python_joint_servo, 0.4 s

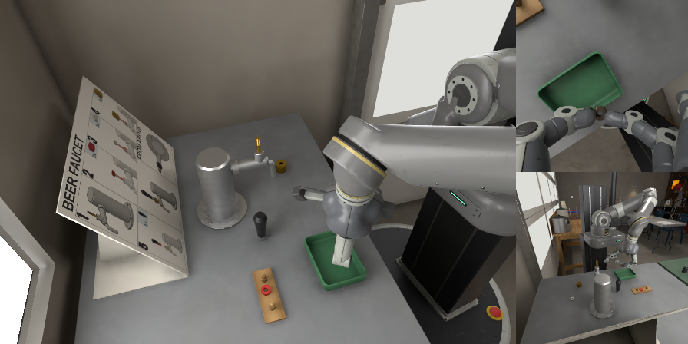R joints -84 67 -88 142 40 82 59, 343 21 67, -14 -15 -98, -67 -72 21, 11, tips 0 -21 159, 30 109 169, 0 14 161, -30 109 169. Torso joints 680. Camera 647 355 678, -25 -67 -70, -91 41 -6
arm.servo_j([-1.464, 1.171, -1.543, 2.475, 0.707, 1.426, 1.022])
arm.gripper.move(0.011)
arm.move_thumb(0.000, -0.021, 0.159)
arm.move_index(0.030, 0.109, 0.169)
arm.move_middle(0.000, 0.014, 0.161)
arm.move_ring(-0.030, 0.109, 0.169)
torso.move(0.680)

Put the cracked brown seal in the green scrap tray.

arm.servo_j([-1.407, 1.216, -1.451, 2.443, 0.804, 1.398, 1.013])
arm.gripper.move(0.000)
arm.move_thumb(0.000, -0.018, 0.157)
arm.move_middle(0.000, 0.009, 0.158)
arm.move_ring(-0.030, 0.109, 0.168)
